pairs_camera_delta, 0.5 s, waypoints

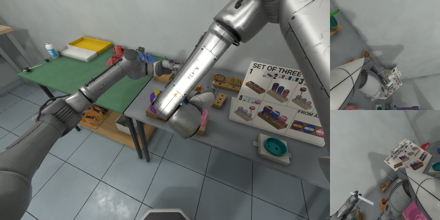R 125 -92 574, -17 -47 87, 98 -14 12, 104, tips 9 -10 133, 26 113 135, 7 113 135, -11 43 71. L 91 -189 618, 85 24 -46, -52 37 -77, 5, tips 17 -40 135, 25 -61 136, 7 -61 136, -11 -45 64. Base. Camera 606, 0 -66 -75

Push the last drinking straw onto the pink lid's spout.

R: position x=+0 y=+0 z=+0 rotation rx=-0.3 ry=-0.1 rz=+0.1 thumb thumb_x=+0 thumb_y=+1 thumb_z=+0 index index_x=+0 index_y=+0 index_z=+0 middle middle_x=+0 middle_y=+0 middle_z=+0 ring ring_x=+0 ring_y=+0 ring_z=+0 | L: position x=+1 y=+0 z=+0 rotation rx=+0.0 ry=-0.1 rz=+0.0 grip=-5 thumb thumb_x=+1 thumb_y=-7 thumb_z=-2 index index_x=-1 index_y=+2 index_z=-1 middle middle_x=+0 middle_y=+3 middle_z=-2 ring ring_x=+0 ring_y=+0 ring_z=+0 | base forward=+44 left=+96 turn_left=-7.4
